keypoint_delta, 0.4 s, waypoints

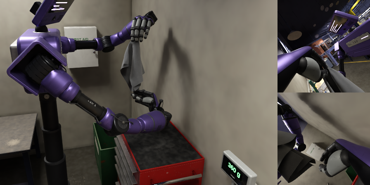R -23 692 1743, -93 -18 32, 34 -9 94, 14, tips 27 65 216, 37 105 218, 7 105 219, -22 107 213, -48 111 191. L -21 255 1662, -19 77 -61, 24 64 73, 0, tips 28 -75 215, 37 -100 219, 7 -100 218, -21 -96 213, -48 -99 191. Camera 1049, 1 36 93, 100 -1 0

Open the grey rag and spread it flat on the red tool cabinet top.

R500496506496504483499502501t499492502i500502501m500501500l500500500 L500500496496501504495501504t501478491i499517494m500505498
